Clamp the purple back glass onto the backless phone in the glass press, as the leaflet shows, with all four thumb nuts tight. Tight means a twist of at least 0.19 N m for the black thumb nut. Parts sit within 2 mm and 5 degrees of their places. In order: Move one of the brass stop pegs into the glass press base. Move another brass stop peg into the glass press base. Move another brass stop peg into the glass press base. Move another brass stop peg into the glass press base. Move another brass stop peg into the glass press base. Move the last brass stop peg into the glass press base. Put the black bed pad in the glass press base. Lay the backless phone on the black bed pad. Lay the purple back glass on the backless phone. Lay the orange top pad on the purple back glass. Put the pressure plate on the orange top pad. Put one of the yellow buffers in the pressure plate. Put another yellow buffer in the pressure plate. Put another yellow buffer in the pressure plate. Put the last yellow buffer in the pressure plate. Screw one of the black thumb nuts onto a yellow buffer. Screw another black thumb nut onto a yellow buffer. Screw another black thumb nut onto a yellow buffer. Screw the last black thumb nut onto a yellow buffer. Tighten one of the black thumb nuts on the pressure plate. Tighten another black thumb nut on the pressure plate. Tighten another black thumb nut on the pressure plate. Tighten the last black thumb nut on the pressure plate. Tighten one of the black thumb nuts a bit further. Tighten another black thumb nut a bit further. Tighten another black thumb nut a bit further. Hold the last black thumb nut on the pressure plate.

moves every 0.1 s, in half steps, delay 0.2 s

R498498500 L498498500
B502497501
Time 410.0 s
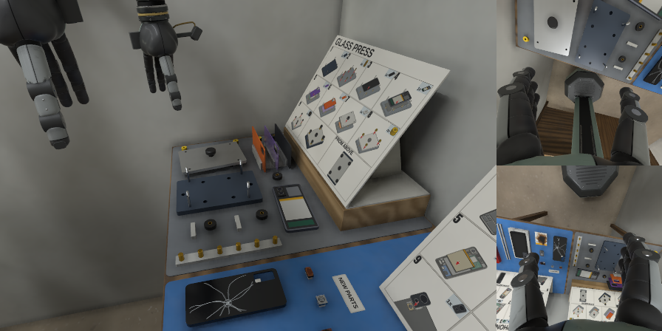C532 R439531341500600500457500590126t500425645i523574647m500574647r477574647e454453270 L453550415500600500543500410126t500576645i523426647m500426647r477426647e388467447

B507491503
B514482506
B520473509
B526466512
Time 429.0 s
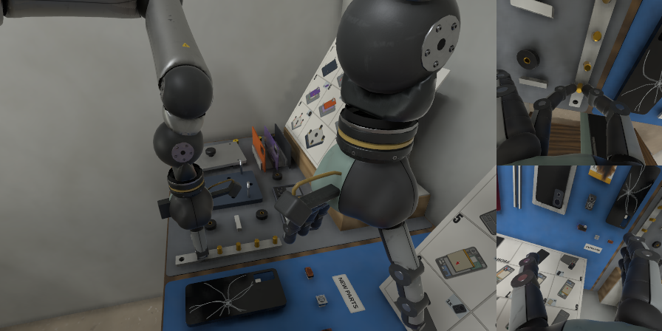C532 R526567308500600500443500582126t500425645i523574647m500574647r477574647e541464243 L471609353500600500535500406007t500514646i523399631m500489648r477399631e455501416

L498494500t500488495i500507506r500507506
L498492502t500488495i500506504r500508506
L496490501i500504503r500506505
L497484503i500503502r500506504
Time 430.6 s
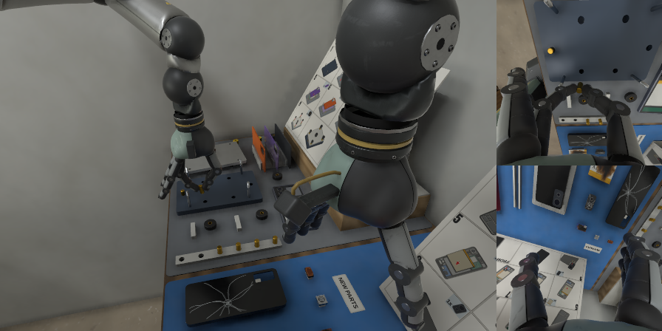C532 R525567308500600500443500582126t500425645i523574647m500574647r477574647e541464243 L468597393500600500598500518004t500512645i523415642m500490647r477416643e422493438

L492520584502416500500e455508510
L495522558502444498500
L498518526500476498500
L499510506500492500500
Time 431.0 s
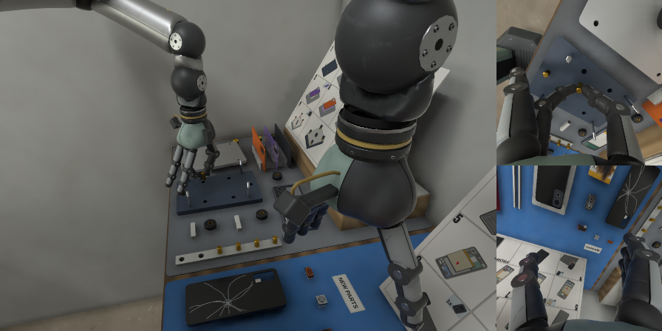C532 R525567308500600500443500582126t500425645i523574647m500574647r477574647e541464243 L466601410500600500572500569004t500512645i523414642m500490647r477416643e409495441

L500502500
hold
hold
hold
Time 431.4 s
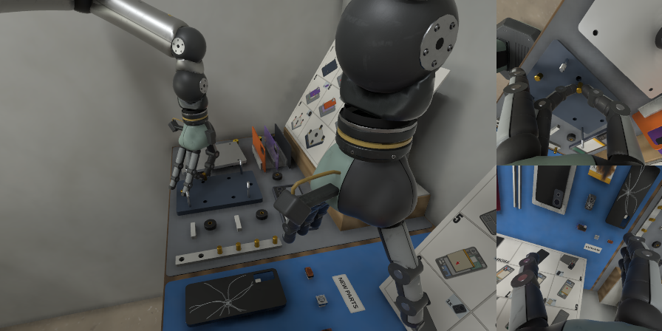C532 R525567308500600500443500582126t500425645i523574647m500574647r477574647e541464243 L466604414500600500563500577004t500512645i523414642m500490647r477416643e408497441

L494498499
L490498500
L487500501
L489500502
hold
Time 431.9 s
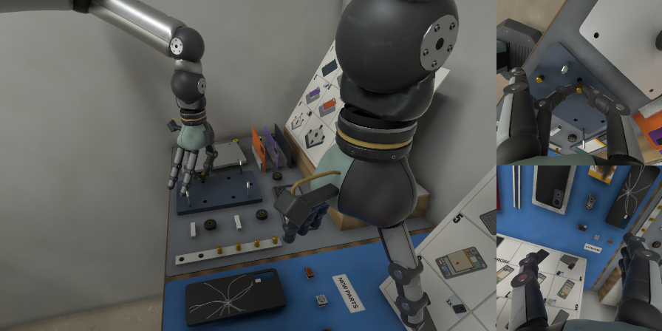C532 R525567308500600500443500582126t500425645i523574647m500574647r477574647e541464243 L465604414500600500564500577004t500512645i523414642m500490647r477416643e407497441

L496502499
hold
L498504498
L498504498
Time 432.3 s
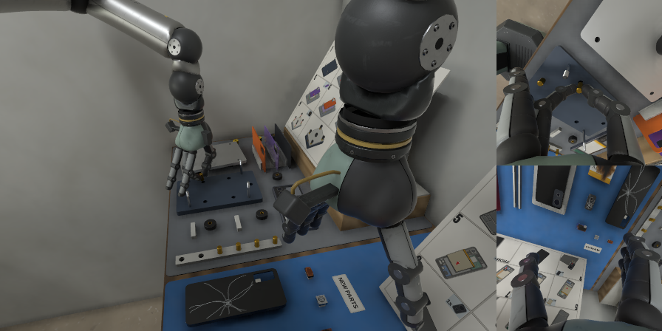C532 R525567308500600500443500582126t500425645i523574647m500574647r477574647e541464243 L464604414500600500564500577004t500512645i523414642m500490647r477416643e406497441

L498504500
L498504500
L498506500
L498504500
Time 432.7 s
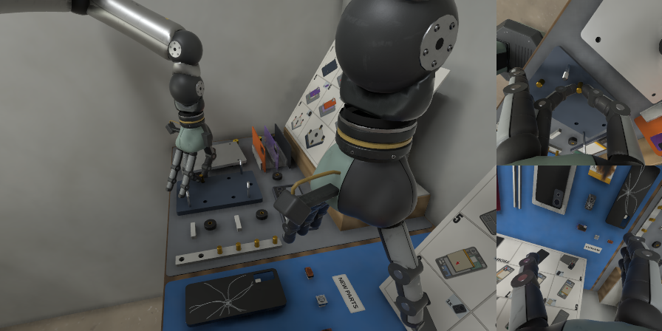C532 R525567308500600500443500582126t500425645i523574647m500574647r477574647e541464243 L464605414500600500564500577004t500512645i523414642m500490647r477416643e406498441

hold
hold
Lt500490496m500516492
Lt500496498i500499499m500507497r500498499
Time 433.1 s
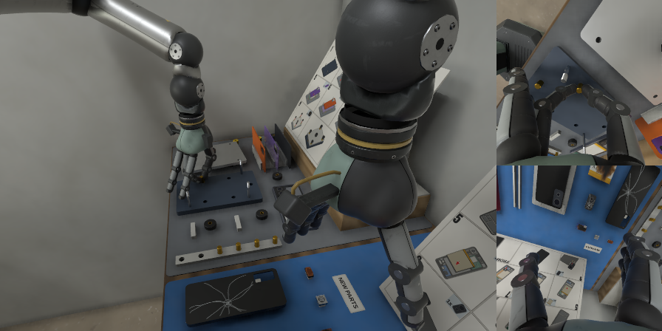C532 R525567308500600500443500582126t500425645i523574647m500574647r477574647e541464243 L464606414500600500564500577004t500512645i523414642m500490647r477416643e406498441

Lt500501500i500499500m500499500r500499500
hold
Lt500501500i500499499
Lt500501500m500500499
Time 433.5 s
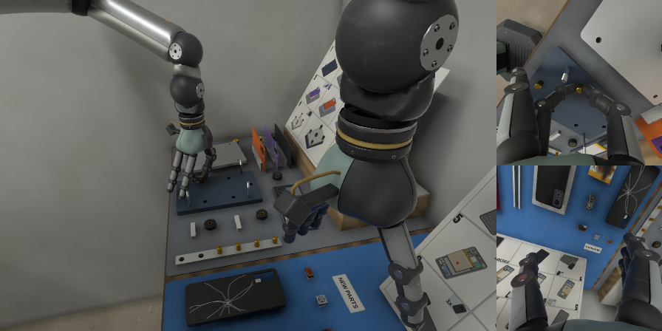C532 R525567308500600500443500582126t500425645i523574647m500574647r477574647e541464243 L464606414500600500564500577007t500513645i523414642m500489647r477415643e406498441

Lt500502500i500497498m500497500r500497498
Lt500506500i500494497m500493500r500493496
Lt500507500i500489492m500493500r500489493
Lt500505500i500490493m500496500
